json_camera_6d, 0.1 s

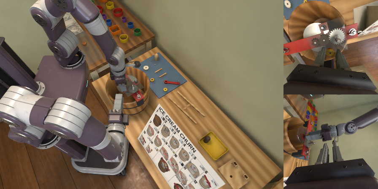R -93 17 806, 4 -86 51, -7 -51 -86, 17. L -93 -45 980, 7 51 86, 12 85 -51, 35. Base. Camera 1078, -8 -51 -86
{"right": {"position": [-0.093, 0.017, 0.806], "rotation": [-0.997, 0.004, 0.081, -0.072, -0.512, -0.856], "gripper": 0.017}, "left": {"position": [-0.093, -0.045, 0.980], "rotation": [0.990, -0.142, 0.001, 0.122, 0.849, -0.514], "gripper": 0.035}, "base": [0.000, 0.000, 0.000]}

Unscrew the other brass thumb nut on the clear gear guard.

{"right": {"position": [-0.093, 0.017, 0.805], "rotation": [-0.997, 0.004, 0.082, -0.073, -0.513, -0.855], "gripper": 0.017}, "left": {"position": [-0.094, -0.046, 0.981], "rotation": [0.990, -0.140, 0.001, 0.120, 0.846, -0.519], "gripper": 0.035}, "base": [0.000, 0.000, 0.000]}
